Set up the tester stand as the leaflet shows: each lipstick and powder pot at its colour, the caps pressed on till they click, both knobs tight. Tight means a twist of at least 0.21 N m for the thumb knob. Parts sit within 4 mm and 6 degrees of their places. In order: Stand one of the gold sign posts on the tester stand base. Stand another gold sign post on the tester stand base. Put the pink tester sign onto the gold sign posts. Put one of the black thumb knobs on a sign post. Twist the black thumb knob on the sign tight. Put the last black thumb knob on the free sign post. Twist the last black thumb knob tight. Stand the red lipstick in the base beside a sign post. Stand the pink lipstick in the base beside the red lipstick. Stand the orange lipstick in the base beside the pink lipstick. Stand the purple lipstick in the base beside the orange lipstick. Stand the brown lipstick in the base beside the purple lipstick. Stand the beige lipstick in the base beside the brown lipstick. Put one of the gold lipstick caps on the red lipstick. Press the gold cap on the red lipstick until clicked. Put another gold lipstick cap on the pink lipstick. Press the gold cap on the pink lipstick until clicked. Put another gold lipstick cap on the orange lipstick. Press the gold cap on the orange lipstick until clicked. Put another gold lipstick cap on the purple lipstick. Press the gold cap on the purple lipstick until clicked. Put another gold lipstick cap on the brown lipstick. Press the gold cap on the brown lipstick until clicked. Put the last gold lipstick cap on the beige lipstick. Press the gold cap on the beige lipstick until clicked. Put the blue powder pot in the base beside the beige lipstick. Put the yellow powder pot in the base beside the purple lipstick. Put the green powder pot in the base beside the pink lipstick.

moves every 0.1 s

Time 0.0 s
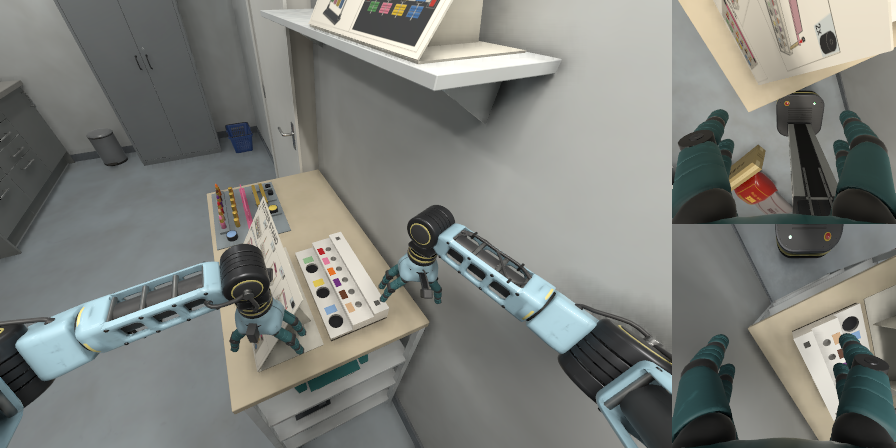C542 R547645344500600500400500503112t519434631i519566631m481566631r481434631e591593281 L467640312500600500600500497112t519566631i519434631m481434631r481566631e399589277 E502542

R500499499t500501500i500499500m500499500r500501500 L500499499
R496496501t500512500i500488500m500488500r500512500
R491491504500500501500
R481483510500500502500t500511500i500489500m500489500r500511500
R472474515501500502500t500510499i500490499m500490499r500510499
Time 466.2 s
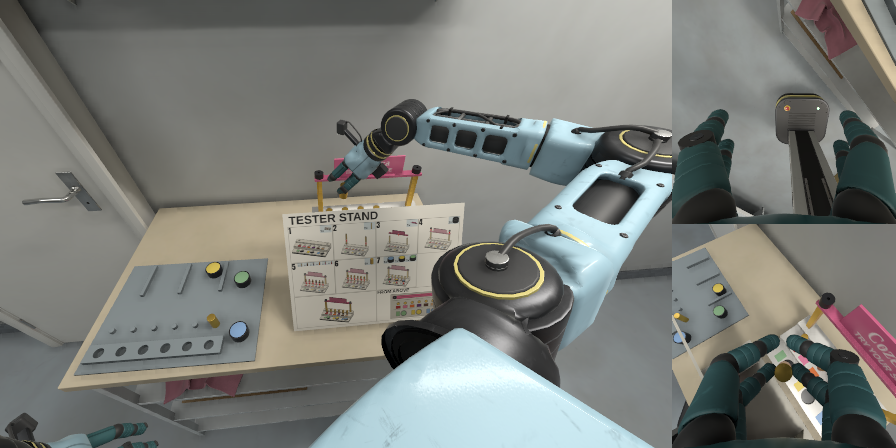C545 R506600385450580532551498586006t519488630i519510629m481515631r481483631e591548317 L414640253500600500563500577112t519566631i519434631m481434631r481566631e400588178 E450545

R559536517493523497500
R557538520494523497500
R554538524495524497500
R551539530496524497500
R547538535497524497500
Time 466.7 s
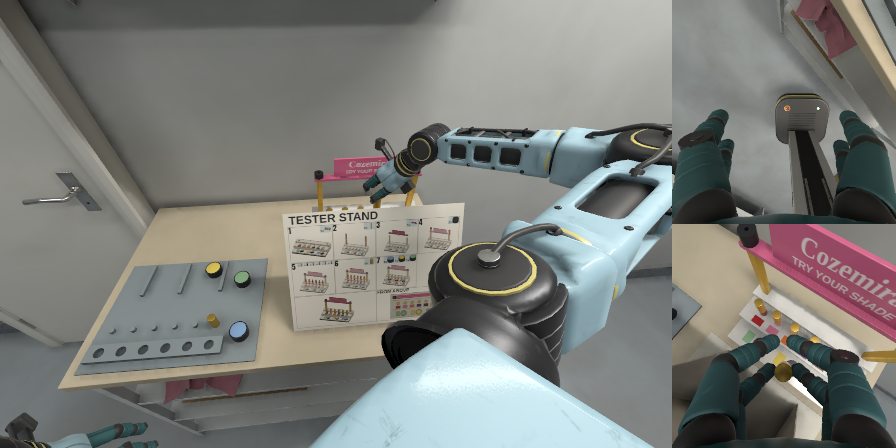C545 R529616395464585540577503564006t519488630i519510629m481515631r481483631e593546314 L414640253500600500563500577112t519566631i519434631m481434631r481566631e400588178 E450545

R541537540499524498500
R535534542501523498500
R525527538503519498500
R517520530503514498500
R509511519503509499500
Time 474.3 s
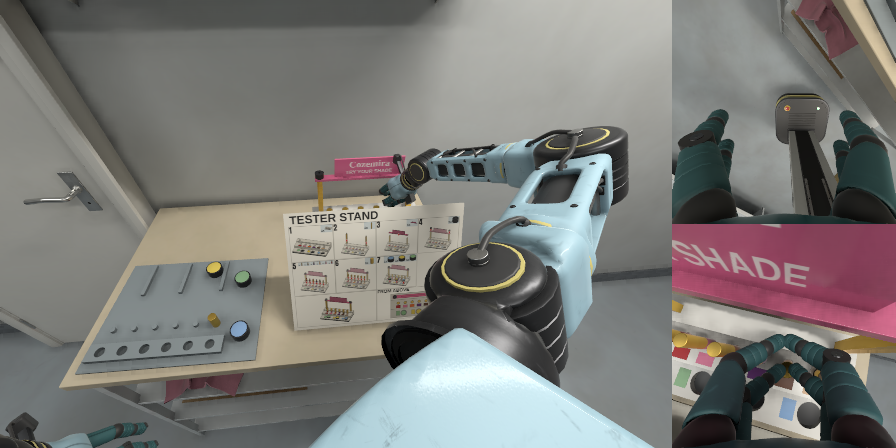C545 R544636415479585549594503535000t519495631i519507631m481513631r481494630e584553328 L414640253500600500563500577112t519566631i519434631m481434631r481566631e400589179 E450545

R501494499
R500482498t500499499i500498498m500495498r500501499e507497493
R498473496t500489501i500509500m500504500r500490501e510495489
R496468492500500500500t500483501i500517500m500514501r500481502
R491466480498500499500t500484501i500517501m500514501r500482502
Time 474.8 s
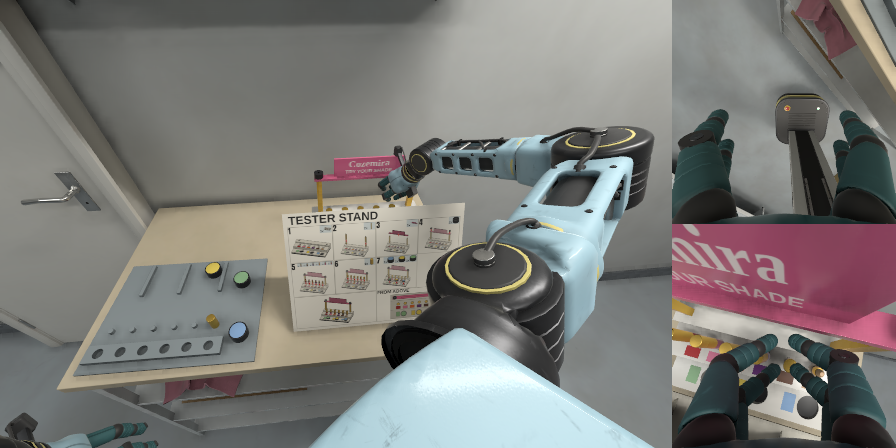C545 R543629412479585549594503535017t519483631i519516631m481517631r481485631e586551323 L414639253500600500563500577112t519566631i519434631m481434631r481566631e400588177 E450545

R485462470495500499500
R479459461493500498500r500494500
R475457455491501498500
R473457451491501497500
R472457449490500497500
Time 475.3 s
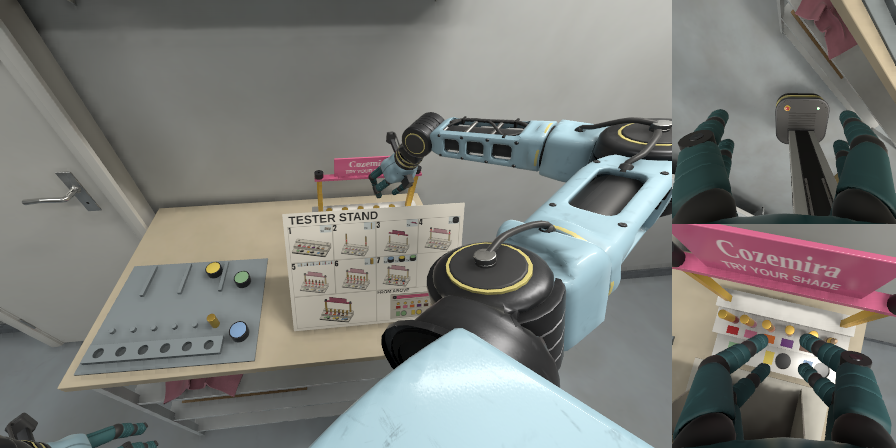C545 R534612396482590541594503533032t519476631i519524631m481524631r481476631e591546317 L414640253500600500563500577112t519566631i519434631m481434631r481566631e400588178 E450545

R469457448491499497500
R466458450492498498500e502499497
R461460452494497499500e498504504
R457462455495495499500
R452464459498493500500
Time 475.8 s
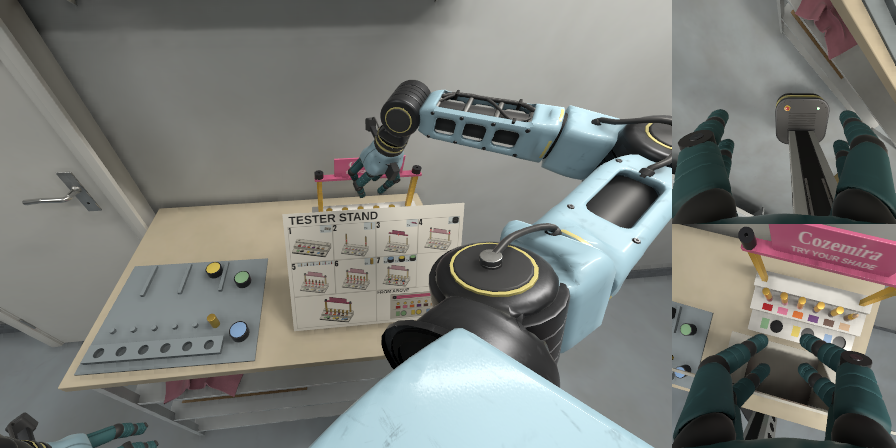C545 R519596377484593532593504537032t519476631i519524631m481524631r481476631e592545315 L414640253500600500563500577112t519566631i519434631m481434631r481566631e400588178 E450545

R447466463500491501500
R443469467503489502500
R439472470505487502500
R437475474507486503500
R435478478509484504500
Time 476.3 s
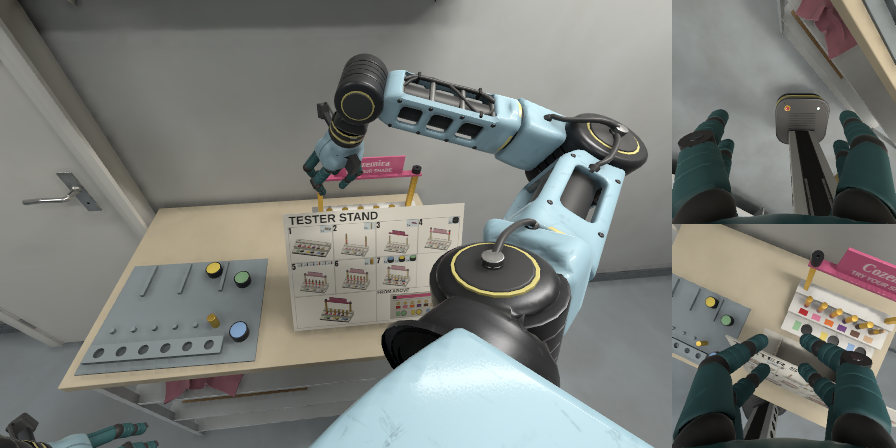C545 R498585366478591534587503550032t519476631i519524631m481524631r481476631e582550327 L414640253500600500563500577112t519566631i519434631m481434631r481566631e400588178 E450545

R434481480511483505500
R433484481511482506500
R433489479511481507500
R433496475511481508500
R437506471510480508500
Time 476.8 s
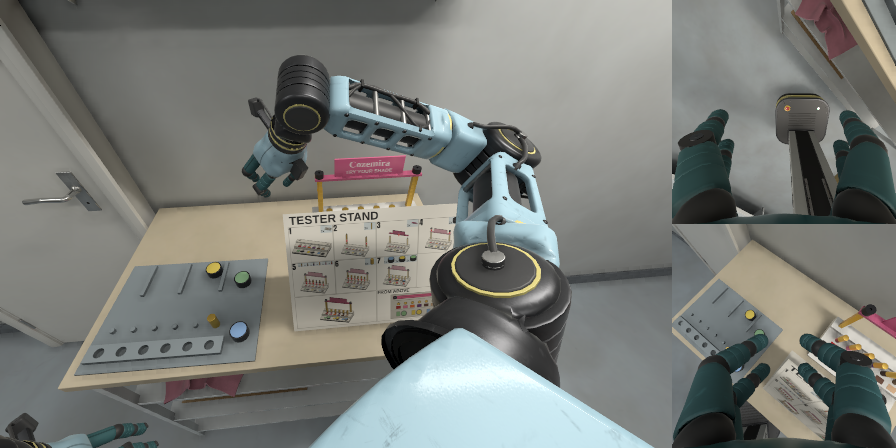C545 R467579357460583540570499572032t519476631i519524631m481524631r481476631e563558340 L414640253500600500563500577112t519566631i519434631m481434631r481566631e400588178 E450545

R442516467508479509500
R451528464506479509500e479515505
R460537461504480510500e489515501
R470547460502482510500e500514499
R478553460500483510500e503517496
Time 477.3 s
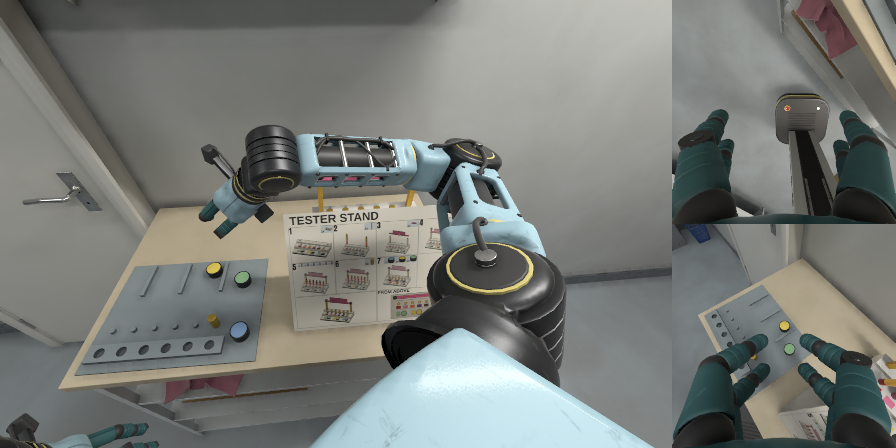C545 R448592342440574532548501588032t519476631i519524631m481524631r481476631e554565343 L414640253500600500563500577112t519566631i519434631m481434631r481566631e401588178 E450545

R483559462499484509500
R486562465499485508500
R487565469500487508500
R487567473501488508500
R487569477503489509500
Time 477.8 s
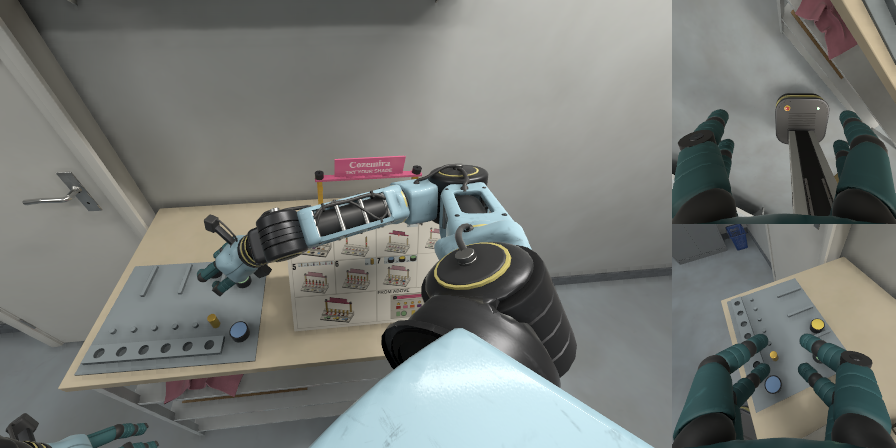C545 R441615330428567520531505595032t519476631i519524631m481524631r481476631e554575341 L414640253500600500563500577112t519566631i519434631m481434631r481566631e400588178 E450545

R488570480504490509500e494533490
R489568483505492508500
R490565486505493507500
R492555489505495506500
R495543493504496505500
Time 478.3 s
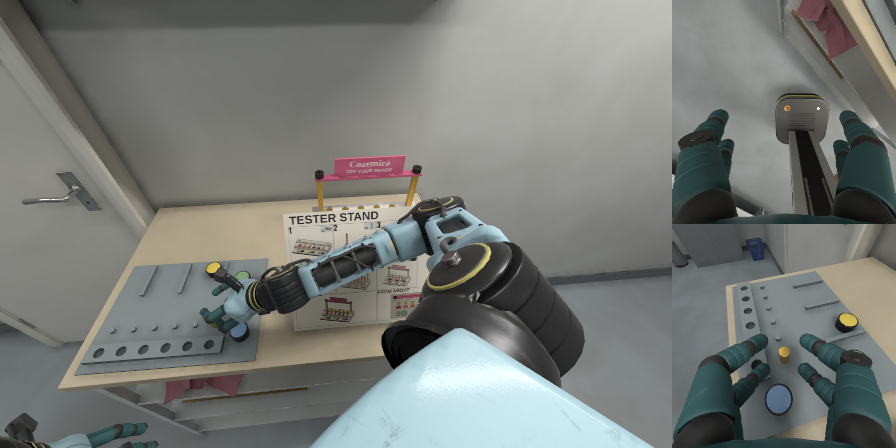C545 R435641324419557515520502598032t519476631i519524631m481524631r481476631e551589336 L414640253500600500563500577112t519566631i519434631m481434631r481566631e400588178 E450545

R498527496
R501516498e502513491
hold
hold
hold
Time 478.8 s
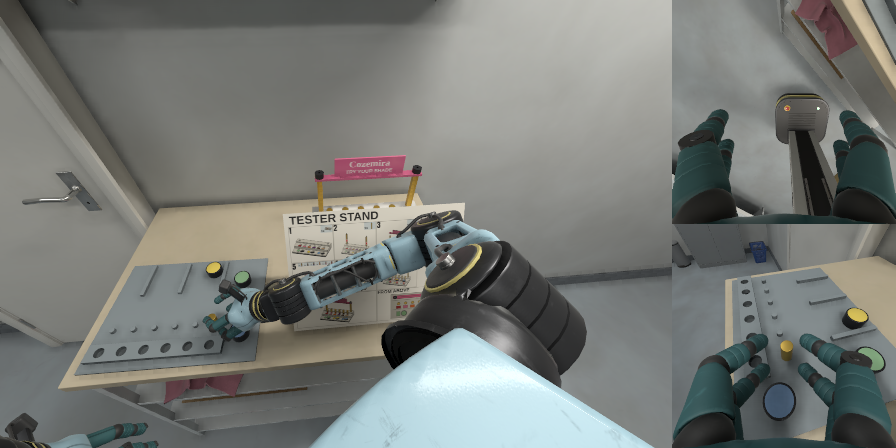C545 R435648323418555515518500598032t519476631i519524631m481524631r481476631e551595333 L414640253500600500563500577112t519566631i519434631m481434631r481566631e400588178 E450545

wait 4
R501500500
hold
R501500500
hold
hold
R490506502
R480512505
R475515506500500501500
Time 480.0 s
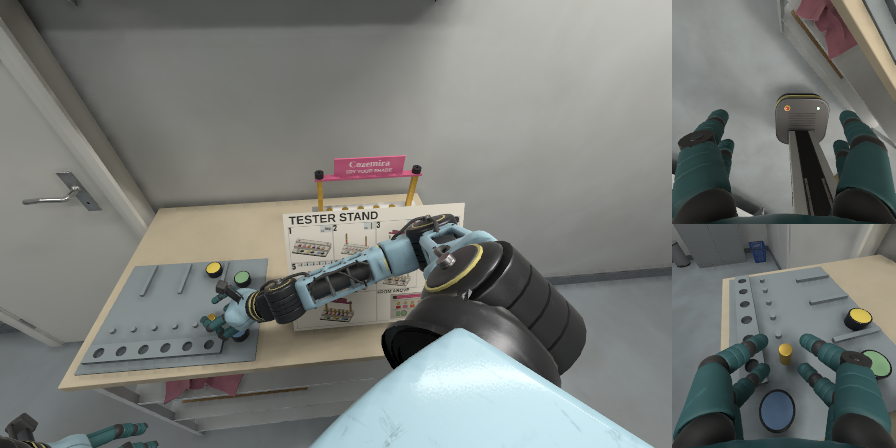C545 R431651324418555515518500598032t519476631i519524631m481524631r481476631e548596332 L414640253500600500563500577112t519566631i519434631m481434631r481566631e400588178 E450545

R477513505
R482511503
R487508502501500500500
hold
R496502500
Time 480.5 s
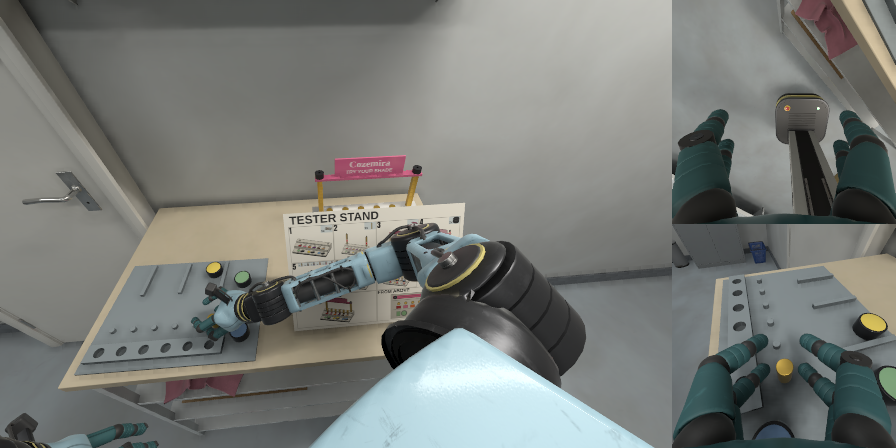C545 R424655326417554515518500598032t519476631i519524631m481524631r481476631e542600330 L414640253500600500563500577112t519566631i519434631m481434631r481566631e401588178 E450545

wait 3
R501499499
hold
hold
R501500499t500511500i500488500m500489500r500511500
Rt500504499i500494499m500495499r500505499
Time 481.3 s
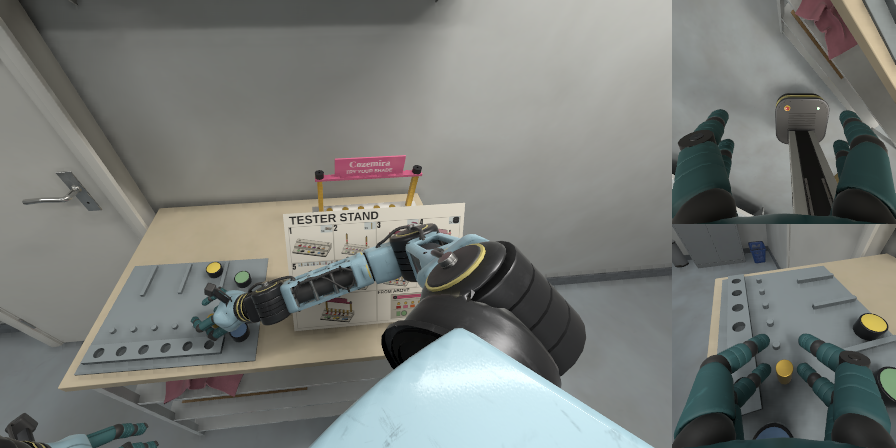C545 R424655326417554515518500598024t519480632i519520632m481520631r481480631e541601330 L414640253500600500563500577112t519566631i519434631m481434631r481566631e401588178 E450545

Rt500504500i500495500m500496500r500504500
Rt500505500i500494500m500495500r500505500
Rt500505500i500495500m500496500
Rt500505500m500495500
Rt500501499i500497499m500497499r500503499
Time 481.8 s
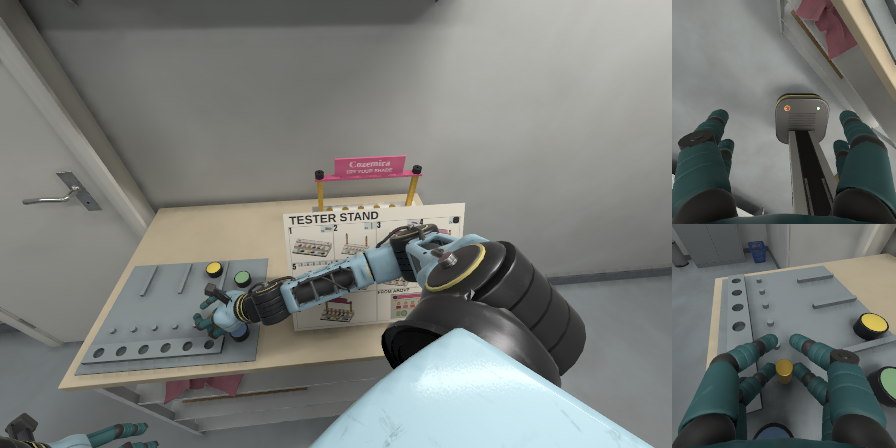C545 R424655326417554515518500598011t519486631i519513631m481516631r481484632e541601330 L414640253500600500563500577112t519566631i519434631m481434631r481566631e400588178 E450545

Rt500503498i500495497m500493497r500506497
hold
Rt500502499i500496498
Rr500506498
Ri500499500
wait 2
R501491499
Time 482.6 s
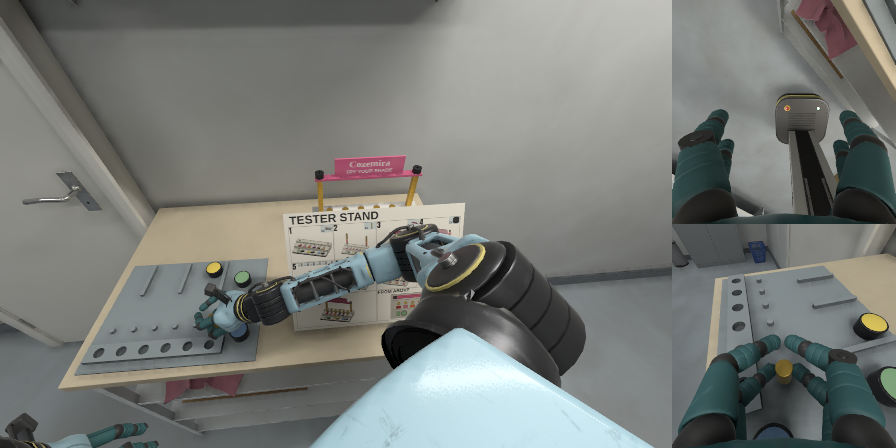C545 R424655326417554515518500598003t519489629i519508629m481515631r481484631e541601330 L414640253500600500563500577112t519566631i519434631m481434631r481566631e401588178 E450545

R501481499
R502470501
R504462504500500501500e506480514
R508452511501501502500e512474517
R514445518501501504500e518468518
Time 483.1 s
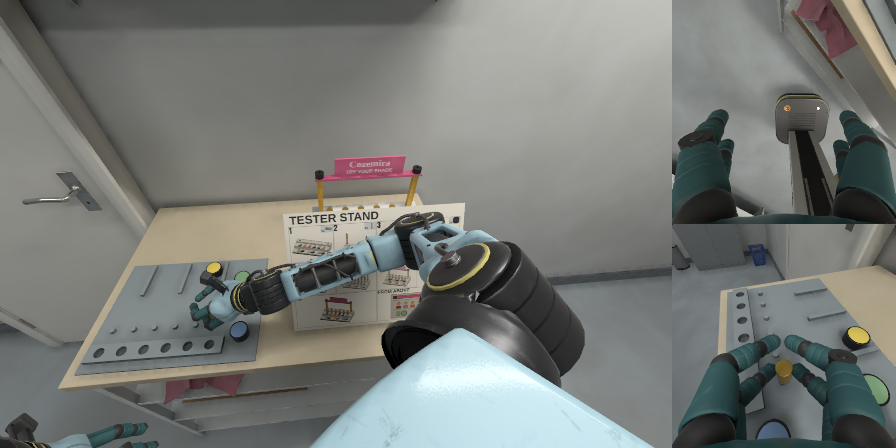C545 R425643327417554516518500598003t519489629i519508629m481515631r481484631e544595334 L414640253500600500563500577112t519566631i519434631m481434631r481566631e401588178 E450545

R518441525502502505500e524465516
R521438529502502505500
R522438531503503505500
R524438533503503505500
R528442534503503506500
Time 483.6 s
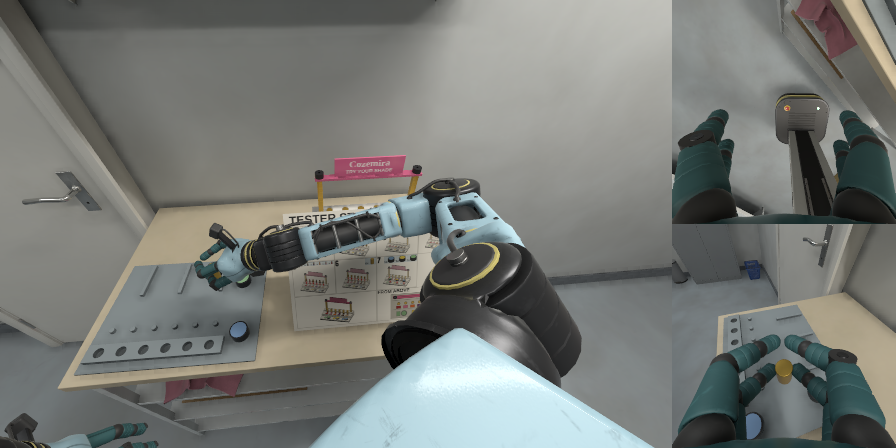C545 R433618339414548520522498598003t519489629i519508629m481515631r481484631e555580339 L414640253500600500563500577112t519566631i519434631m481434631r481566631e400588178 E450545

R532445536502504505500
R537449538502505505500
R541454539502506504500
R546460540502507504500
R550466540502507504500
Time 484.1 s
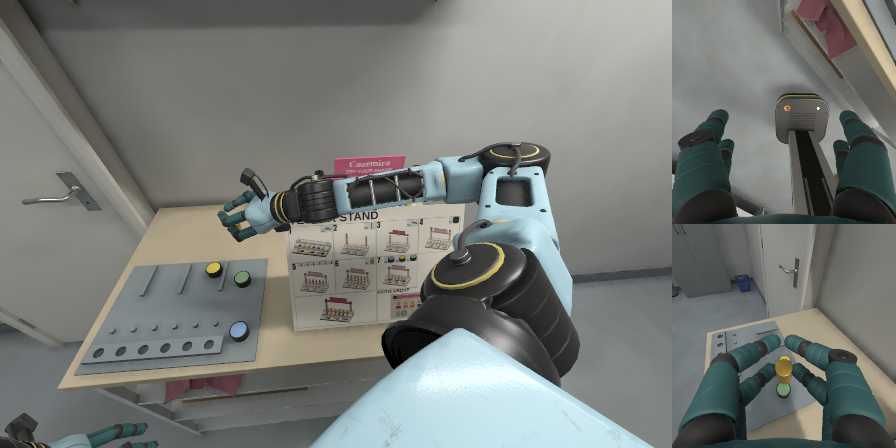C545 R448598355413542528529497596003t519489629i519508629m481515631r481484631e571561336 L414640253500600500563500577112t519566631i519434631m481434631r481566631e400588178 E450545

R553472541502508503500
R556478541501509502500
R558483540500509502500
R560487539500509501500
R562493537499508501500
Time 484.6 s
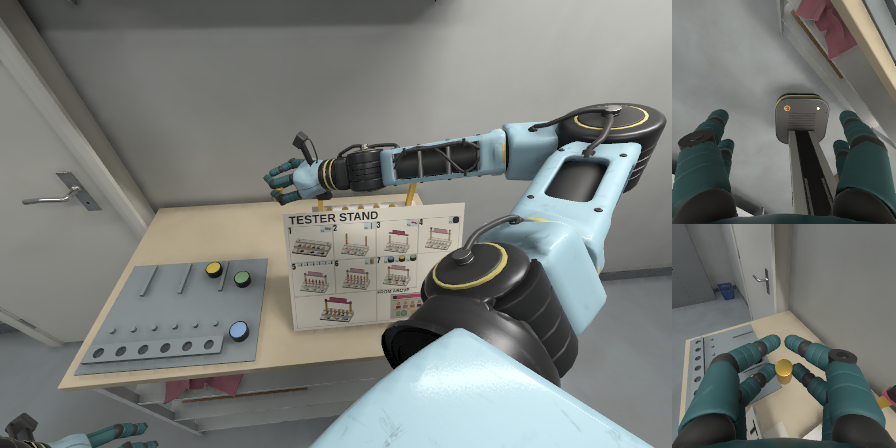C545 R471589372416538538540497592003t519489629i519508629m481515631r481484631e585544324 L414640253500600500563500577112t519566631i519434631m481434631r481566631e400588178 E450545

R563497536499508500500
R564503534498508499500
R564507531497507499500e505475480
R565512529496506498500e500474485
R565515527495506498500e497478490
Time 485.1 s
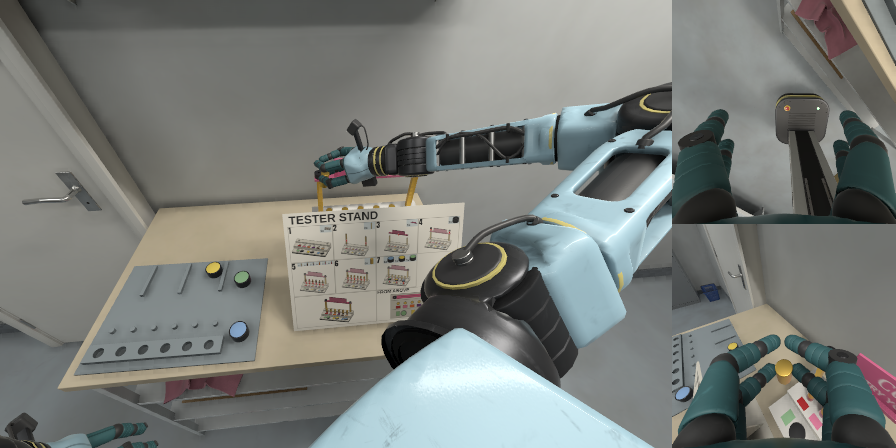C545 R497591387420540545549500587003t519489629i519508629m481515631r481484631e589534313 L414639253500600500563500577112t519566631i519434631m481434631r481566631e400588178 E450545

R565519525495505497500e496484495
R564523523494505497500e496491500
R564526522494505497500
R562529522494505496500
R560533522495504496500
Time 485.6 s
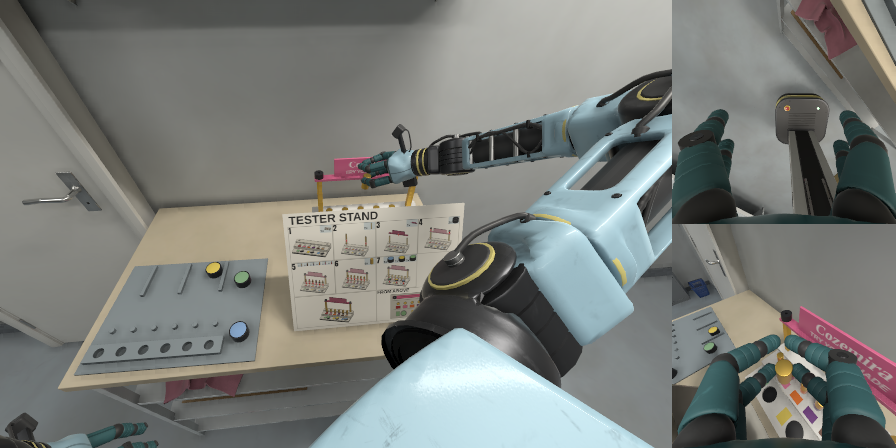C545 R524601397425547547555505583003t519489629i519508629m481515631r481484631e588530313 L414640253500600500563500577112t519566631i519434631m481434631r481566631e400588178 E450545

R558535522496504495500
R556539523498505495500
R553542523499505495500
R548545523500505495500
R542545522501505495500
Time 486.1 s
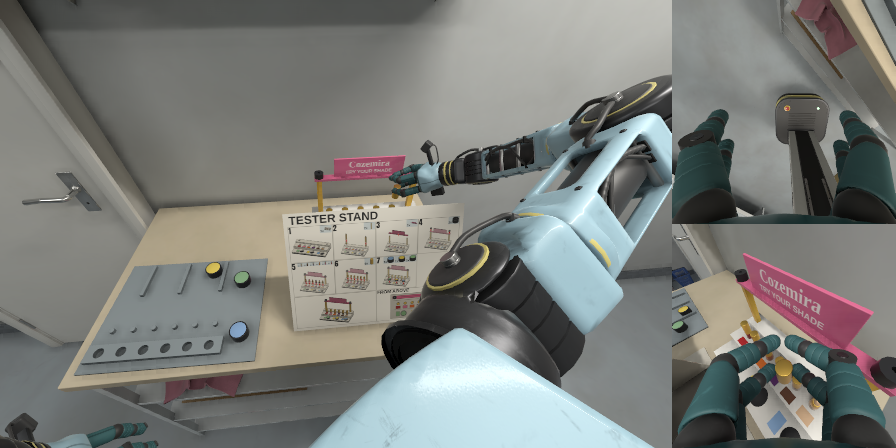C545 R546617407430553549560505580003t519489629i519508629m481515631r481484631e585539321 L414640253500600500563500577112t519566631i519434631m481434631r481566631e400588178 E450545

R533539518502504496500
R523531514503503497500
R513519508
R506510504502502498500
hold
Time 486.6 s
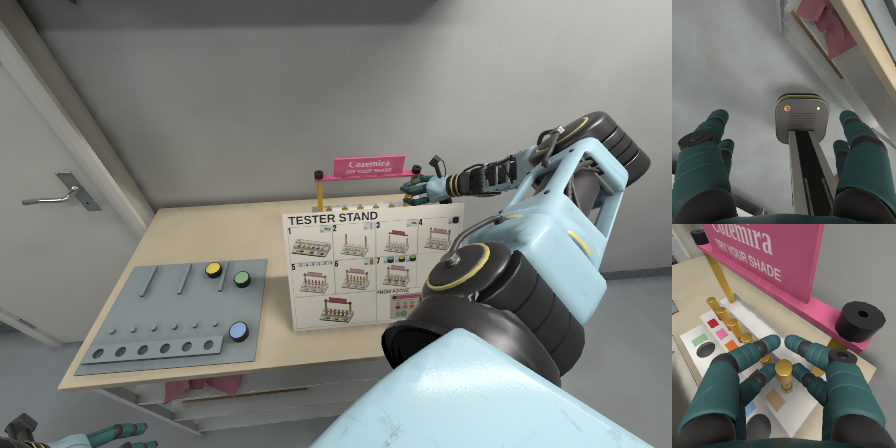C545 R556629413434554552562501578003t519489629i519508629m481515631r481484631e583549327 L414640253500600500563500577112t519566631i519434631m481434631r481566631e400588177 E450545

hold
hold
hold
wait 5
R500498497
hold
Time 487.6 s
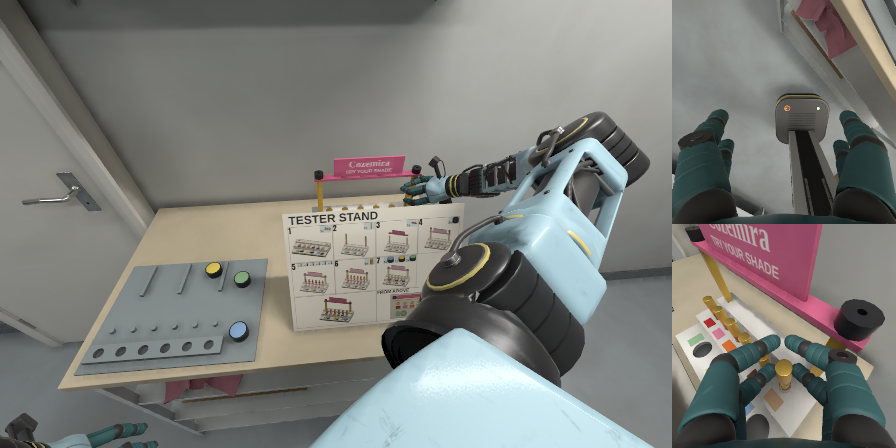C545 R556630413435554553563500577003t519489629i519508629m481515631r481484631e583549327 L414640253500600500563500577112t519566631i519434631m481434631r481566631e400588177 E450545

hold
hold
hold
R501500498500500502500
R503501498500500503500
R503502498
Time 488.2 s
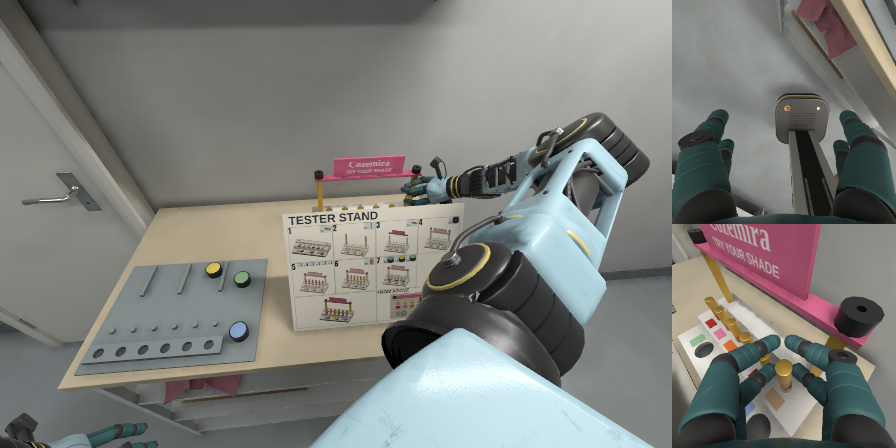C545 R557630413434553553563501577003t519489629i519508629m481515631r481484631e583550327 L414640253500600500563500577112t519566631i519434631m481434631r481566631e400588177 E450545

R502503498
R500508498
R500513498
R500517498
R500518499
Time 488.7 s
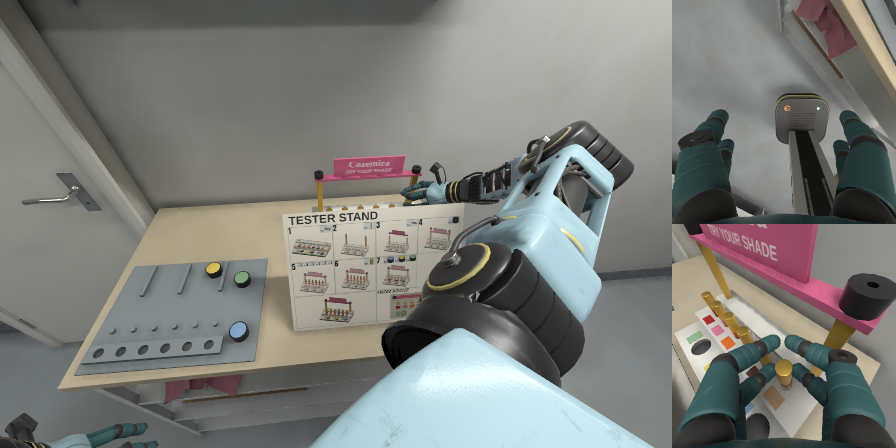C545 R557635413433553553563502578003t519489629i519508629m481515631r481484631e582553328 L414640253500600500563500577112t519566631i519434631m481434631r481566631e400588177 E450545

R500515499
R500512498
R500506499
hold
hold
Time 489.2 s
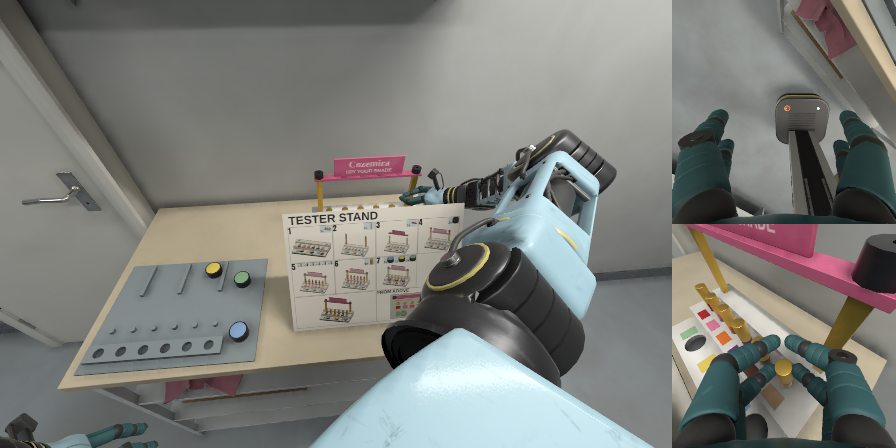C545 R557639413434553553563502577003t519489629i519508629m481515630r481484631e580557330 L414640253500600500563500577112t519566631i519434631m481434631r481566631e400588177 E450545

hold
Rm500495498
Rt500497501i500504501m500498499r500503499
Rt500491501i500511502m500504500r500497500
Rt500488501i500515502m500508500r500492500
Rt500490501m500508501r500492500
Ri500508501
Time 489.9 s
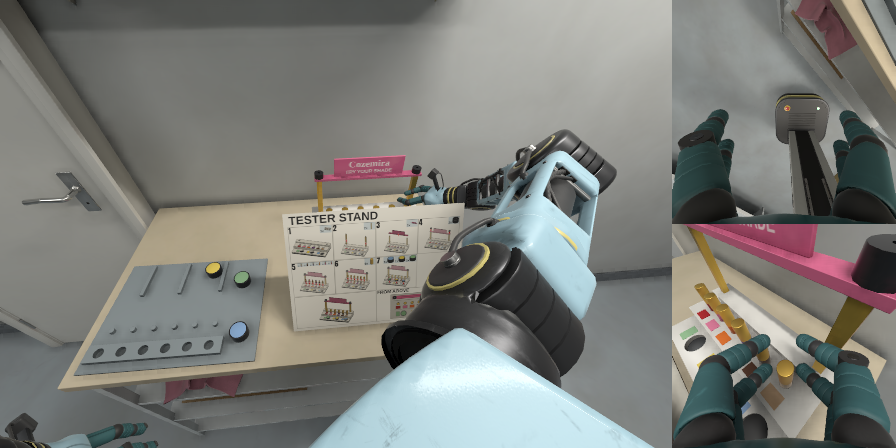C545 R557639413434553553563502577028t519478631i519521631m481522631r481478631e580556330 L414640253500600500563500577112t519566631i519434631m481434631r481566631e400588177 E450545

hold
Rm500501500
hold
R500498498
R500495498
R500488498
R499481498
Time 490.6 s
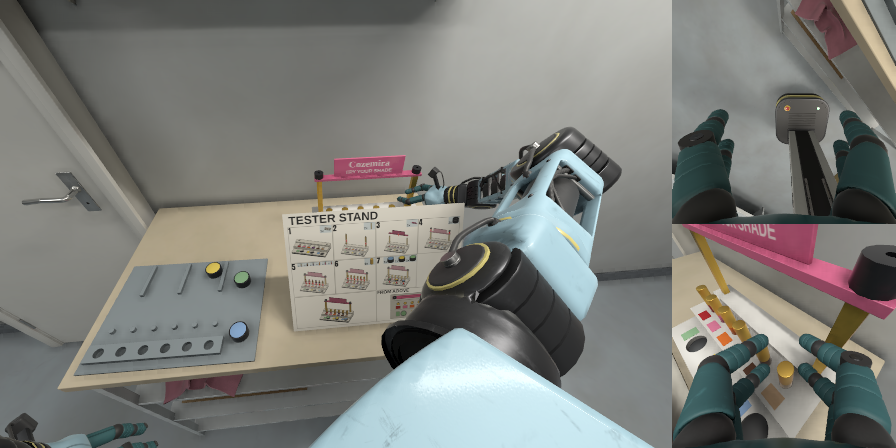C545 R557637413434553553563502577031t519476631i519524631m481524631r481476631e580555329 L414640253500600500563500577112t519566631i519434631m481434631r481566631e400588177 E450545

R499482498
R500487498
R500493498
hold
R500498499
hold
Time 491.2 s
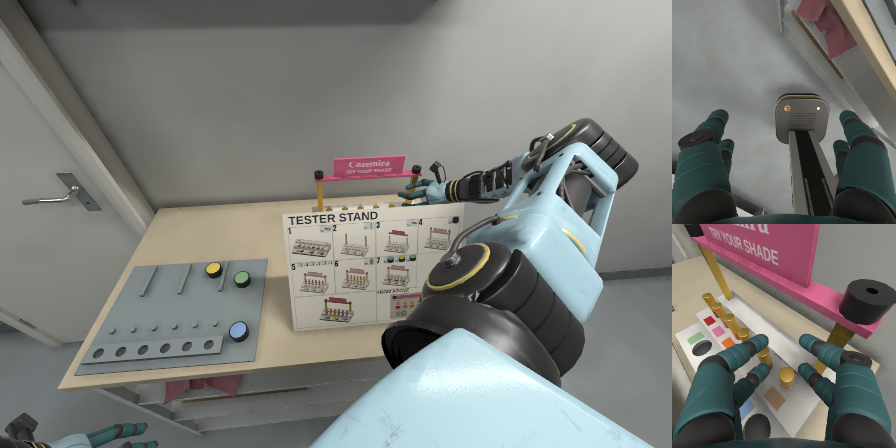C545 R557633413434553553563502577031t519476631i519524631m481524631r481476631e582552328 L414640253500600500563500577112t519566631i519434631m481434631r481566631e400588177 E450545

hold
hold
R500499499t500505500i500495500m500495500r500504500
R500500500
Rt500505500i500495500m500495500r500504500
Rt500505500i500495500m500495500r500504500
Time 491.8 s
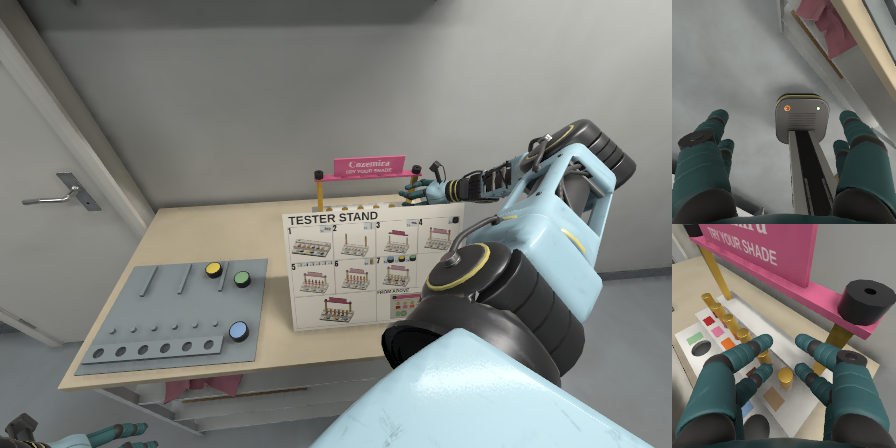C545 R557633413434553553563502577021t519481631i519519631m481519631r481479631e582552328 L414640253500600500563500577112t519566631i519434631m481434631r481566631e400588177 E450545

R500499499t500505500i500495500m500495500r500504500
Rt500505500i500495500m500495500r500504500
Rt500505500i500495500m500495500r500504500
R500500499t500505500i500495500m500495500r500504500
R500501499t500505500i500495500m500495500r500504500
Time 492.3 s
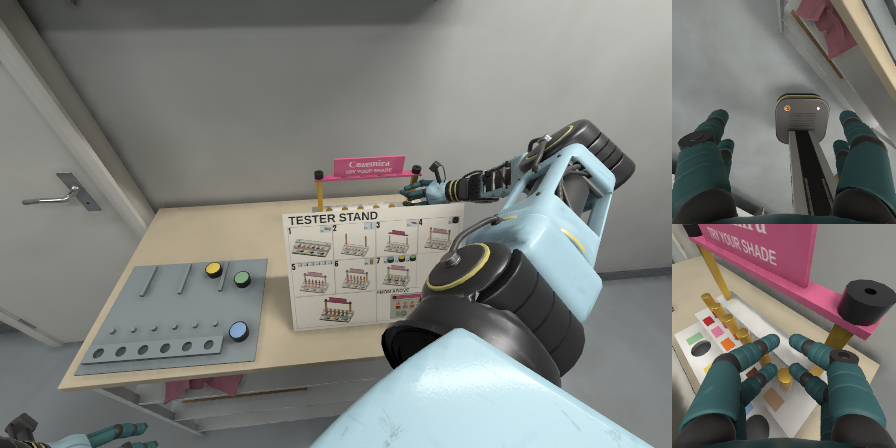C545 R557633413434553553563502577007t519489631i519512631m481513631r481485631e582552328 L414640253500600500563500577112t519566631i519434631m481434631r481566631e400588177 E450545

R500502499t500505500i500495500m500495500r500504500
R500503499t500505500i500495500m500495500r500504500
R500504498t500505500i500495500m500495500r500504500
R500505498i500495500m500495500r500502500
R500505498t500506497i500491496m500492496r500508497
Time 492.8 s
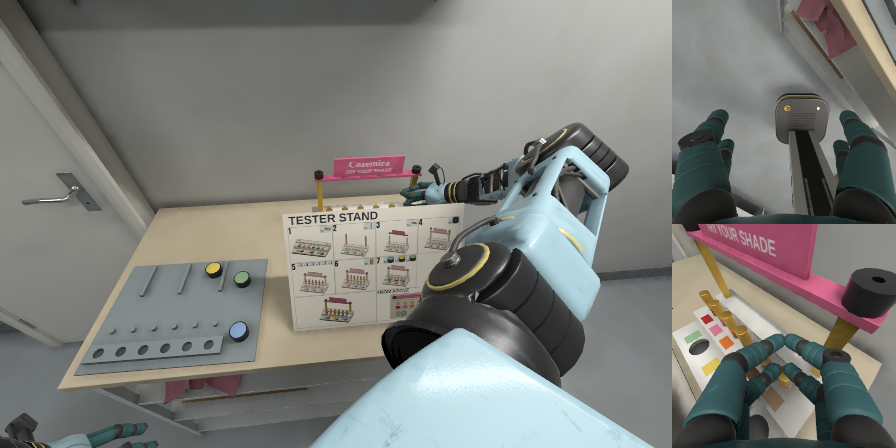C545 R557635413434553553563502577000t519494632i519508632m481506631r481490631e581554329 L414640253500600500563500577112t519566631i519434631m481434631r481566631e400588177 E450545

R500506499t500513493i500480489m500482490r500518491
R500507498t500520488i500471481m500474483r500528484
Rt500521488i500469480m500473482r500528483
R501506499i500470480
Rr500527483
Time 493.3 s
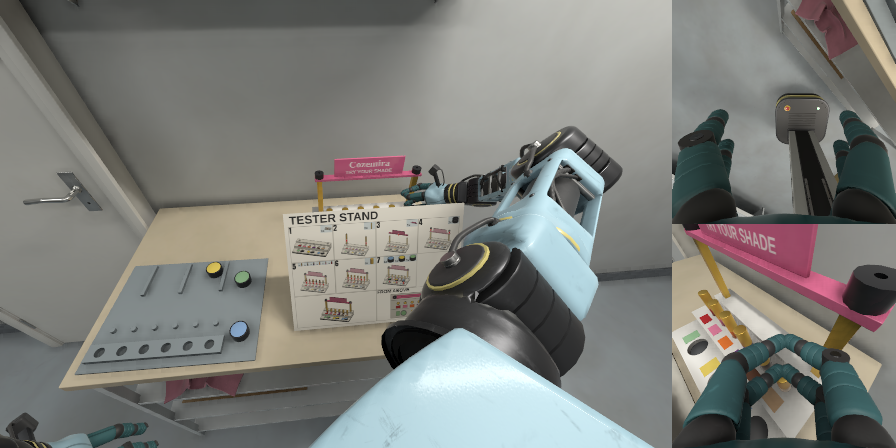C545 R557636414434552554563501577000t519496630i519506631m481503629r481493630e581555330 L414640253500600500563500577112t519566631i519434631m481434631r481566631e400589178 E450545

hold
hold
R500507498
hold
R500508498
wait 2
R500495498500500500500t500519489m500474483r500526484
R500482498t500508494i500483489m500487491r500515491
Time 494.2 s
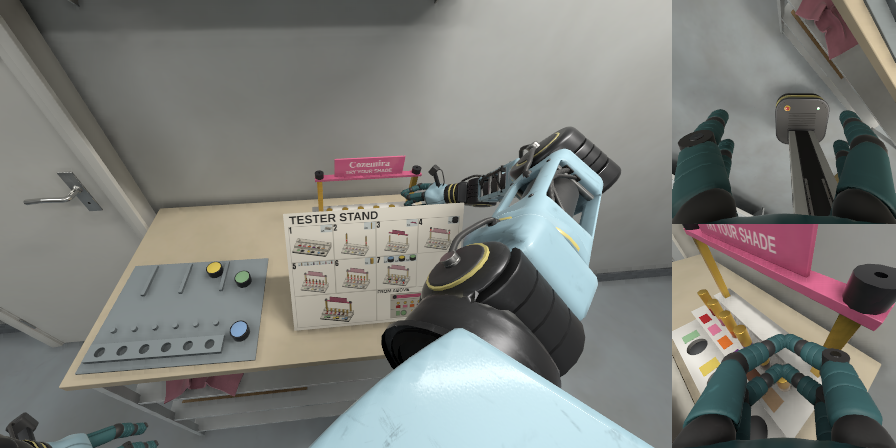C545 R557635414434552554563501577000t519496630i519506631m481503629r481493630e581555330 L414640253500600500563500577112t519566631i519434631m481434631r481566631e400589179 E450545

R502473497t500485501i500509499m500512501r500491500
R504467494501501501500t500474501i500528500m500531502r500473502e512476485
R509469485501503501500t500470501i500530501m500532502r500472502e515476481
R513471480501505501500e515473477
R514470482502507502500
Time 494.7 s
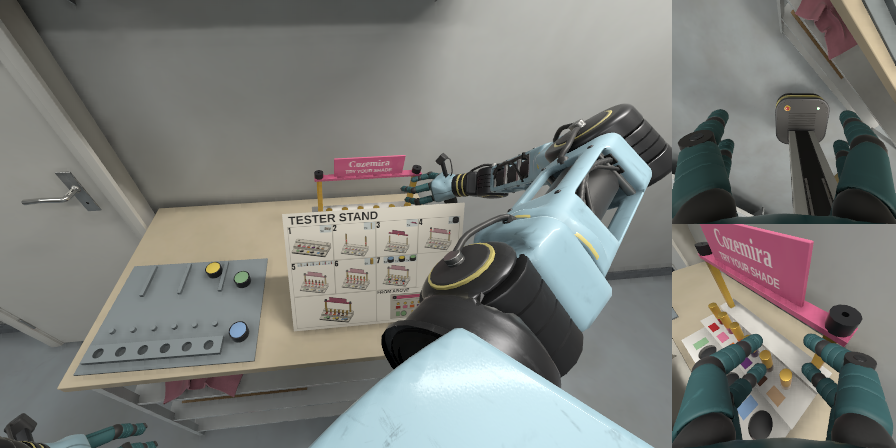C545 R559624410435551556566501575047t519467631i519531631m481531631r481469631e586545323 L414639253500600500563500577112t519566631i519434631m481434631r481566631e400588177 E450545

R511467490505507505500
R504458502508508508500
R495450510511509511500
R483445514513510512500r500499500
R472445513514509511500
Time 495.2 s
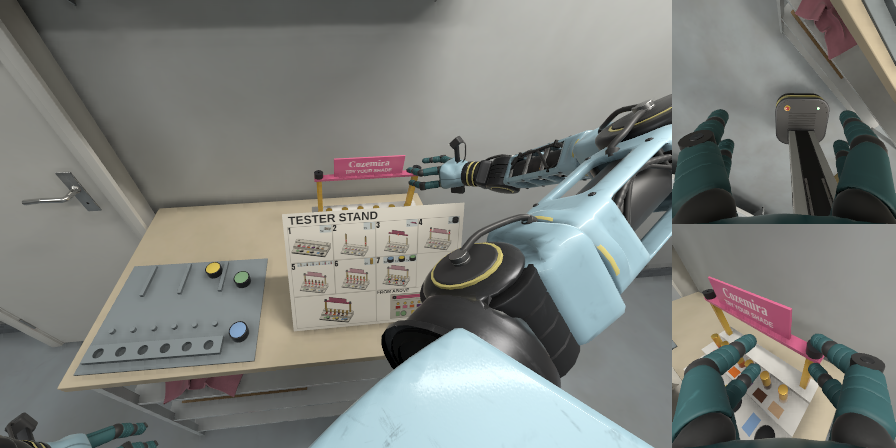C545 R560607411439538569575500566055t519464631i519535631m481536631r481465631e590537314 L414640253500600500563500577112t519566631i519434631m481434631r481566631e400588178 E450545

R459449510514507509500
R450454507513505507500
R442461503512502504500
R437469499511499500500
R432477495510496496500e506536502
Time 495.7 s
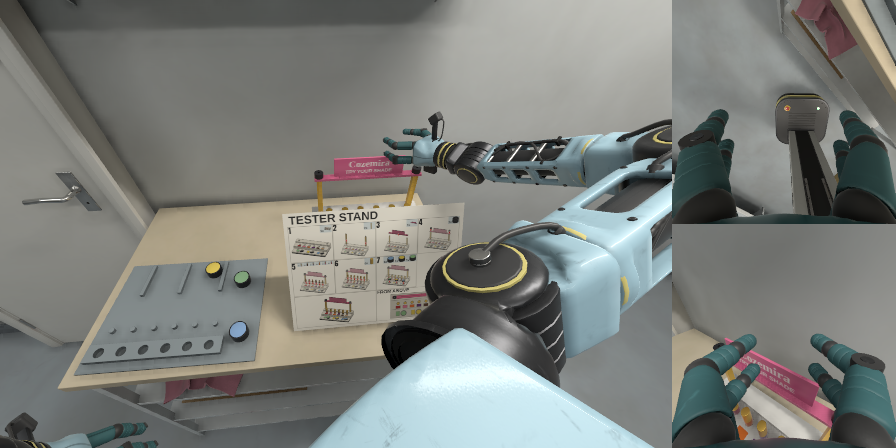C545 R540589415441519579579495561056t519464631i519536631m481536631r481464631e595543308 L414640253500600500563500577112t519566631i519434631m481434631r481566631e400588178 E450545

R430485494508493494500e502540508
R430493492506490491500e496544515 Le500500501
R430499491505487490500e490546519 Le500500500
R430503489504485488500e484535524
R430506486504484487500
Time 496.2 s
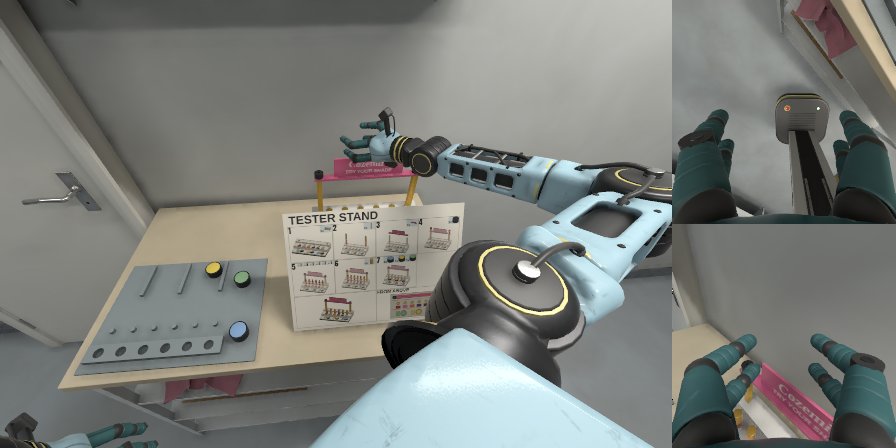C545 R511586413433520572569481570056t519464631i519536631m481536631r481464631e594560313 L414639253500600500563500577112t519566631i519434631m481434631r481566631e400588178 E450545

R431509483504483485500
R433511481504482485500
R435513478503481484500
R437515476502480485500
R439516474502480485500
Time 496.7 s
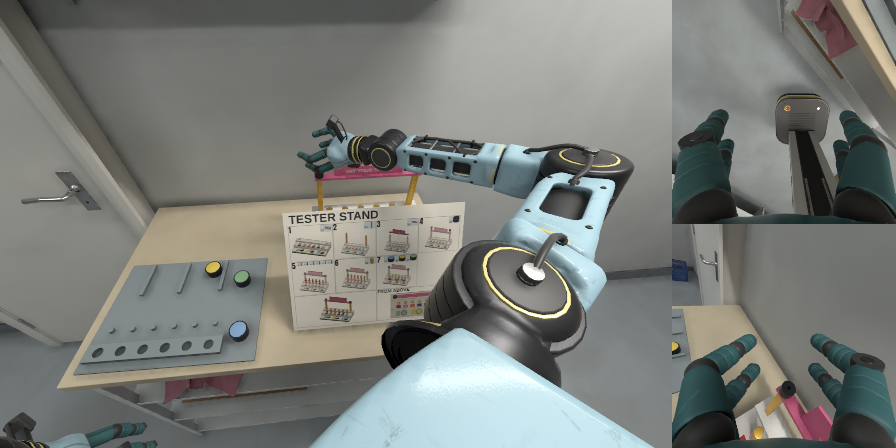C545 R484591405423533554544465583056t519464631i519536631m481536631r481464631e584559326 L414639253500600500563500577112t519566631i519434631m481434631r481566631e400588178 E450545

R441517472503480485500
R443517470503480485500
R445518468503481484500
R447519465502481484500e461496525
R449520463501481484500e460495522
